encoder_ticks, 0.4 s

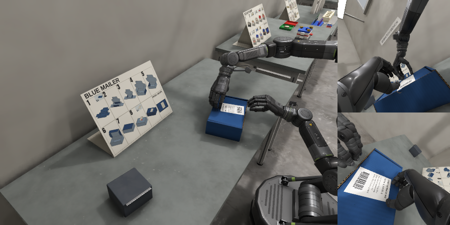R joints 85 13 -89 57 112 -59 -51, 568 28 876, 0 0 -100, 5 100 0, 47, tips 15 15 124, 21 76 125, 4 78 125, -12 76 121, -27 79 109. L joints 4 11 -55 118 -82 -60 74, 423 22 900, 88 4 -47, -47 -4 -88, 22, tips 15 -29 125, 21 -65 126, 4 -65 125, -12 -66 121, -28 -68 109. Torso joints 266. Base. Camera 428 1034 1550, 31 -74 -60, -92 -39 1
3020,2194,1038,2701,3318,1376,1467,47,15,15,124,21,76,125,4,78,125,-12,76,121,-27,79,109,2096,2175,1422,3389,1110,1367,2891,22,15,-29,125,21,-65,126,4,-65,125,-12,-66,121,-28,-68,109,266,0,0,2048

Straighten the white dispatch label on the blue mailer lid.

3046,2252,1017,2802,3276,1426,1612,45,15,17,124,21,77,125,5,77,125,-12,76,121,-28,79,109,2092,2164,1425,3384,1125,1362,2874,65,15,-7,125,21,-87,126,4,-87,125,-12,-88,121,-27,-87,109,266,0,0,2048
